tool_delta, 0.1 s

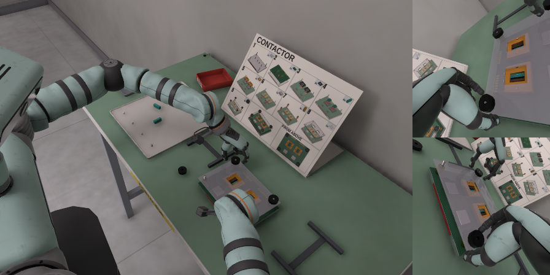R 89 727 437, -1 100 -1, 45 1 89, 24, tips 13 14 105, 12 65 105, 5 36 62. L 87 730 643, 0 100 0, -97 0 24, 27, tips 13 -12 105, 12 -66 106, 6 -36 62. Base. Camera 1647, 0 70 71, 100 0 0

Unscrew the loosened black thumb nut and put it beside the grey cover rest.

R500501499499500545499t500500500i500500500m500500499 L500500500500500500501t500500500i500501500m500500500 B500500500
